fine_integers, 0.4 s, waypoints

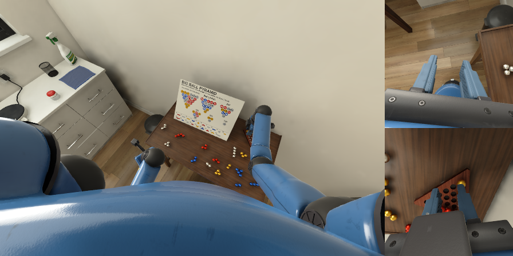R 567 -298 73, 1 -1 -100, 100 -5 1, 30. L 269 304 190, 19 57 -80, 77 -59 -25, 40. Base. Head 9 62. Camera 95 9 903, 47 7 -88, 15 -99 0
56666,-29771,7345,22635,21591,-52,2987,26898,30363,19040,-23778,-10516,-5798,4007,0,0,0,1503,10783

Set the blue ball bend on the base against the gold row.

51187,-23137,10035,17222,26145,-264,2988,26844,30398,19047,-23784,-10521,-5806,4007,-3,-4,9,1505,10782
